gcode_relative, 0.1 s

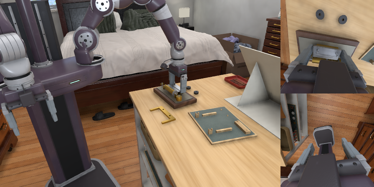R 336 -113 184, 0 0 -100, 0 -100 0, 94. L 254 549 57, 0 0 -100, 98 -22 0, 94. Base. Camera 925 -123 505, -75 49 -45, 58 81 -7

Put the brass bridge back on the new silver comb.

T2 G91 G1 X0.2 Y-0.4 Z7.6
